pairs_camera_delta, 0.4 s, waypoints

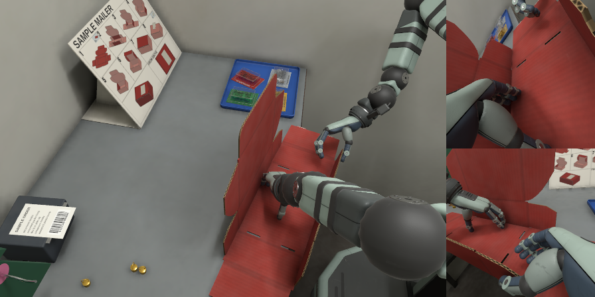R 285 19 933, -21 97 -11, -95 -18 26, 39, tips 13 13 104, 17 65 106, 4 65 105, -11 66 102. L 130 126 883, -13 67 73, 10 74 -66, 81, tips 13 8 103, 18 -88 104, 4 -88 105, -10 -90 102. Base. Camera 1504, 2 -68 -73

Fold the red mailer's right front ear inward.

R: position x=-29 y=+36 z=-32 rotation rx=-0.7 ry=+0.0 rz=+0.0 grip=-1 thumb thumb_x=+0 thumb_y=+0 thumb_z=+0 middle middle_x=+0 middle_y=+0 middle_z=+0 ring ring_x=+0 ring_y=+0 ring_z=+0 | L: position x=+1 y=+8 z=+3 rotation rx=-1.0 ry=+0.2 rz=-0.3 grip=-11 thumb thumb_x=+0 thumb_y=-2 thumb_z=+1 index index_x=+0 index_y=-1 index_z=+0 middle middle_x=+1 middle_y=+6 middle_z=+1 ring ring_x=+0 ring_y=+0 ring_z=+0 | base forward=+0 left=+0 turn_left=+0.0
